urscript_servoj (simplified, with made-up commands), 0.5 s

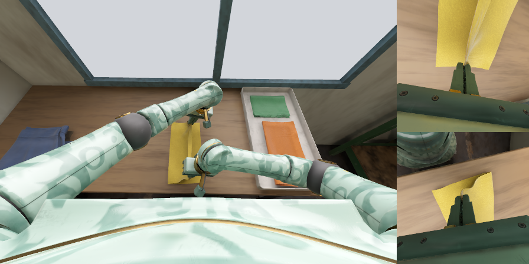R joints 35 21 -78 115 65 -94 -71, 257 28 834, -1 35 -94, -3 94 35, 2. L joints 58 -9 -69 45 70 -117 -88, 503 34 833, 5 36 -93, -3 93 35, 2. Torso joints 389. Base. Head 0 60. Camera 116 0 1408, 50 0 -87, 0 -100 0
right: servoj([0.6074, 0.3736, -1.3684, 2.0021, 1.1385, -1.6338, -1.2403])
right: rq_move(250)
left: servoj([1.0063, -0.1624, -1.2122, 0.7816, 1.2203, -2.0397, -1.5372])
left: rq_move(250)
set_torso([0.389])
set_base([0.000, 0.000, 0.0000])
set_head([0.0015, 1.0480])

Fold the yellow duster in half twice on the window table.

right: servoj([0.6135, 0.3438, -1.4089, 1.9271, 1.1376, -1.6993, -1.2063])
right: rq_move(246)
left: servoj([0.9975, -0.1706, -1.1949, 0.6959, 1.1937, -1.8466, -1.6774])
set_base([0.000, 0.000, 0.0001])
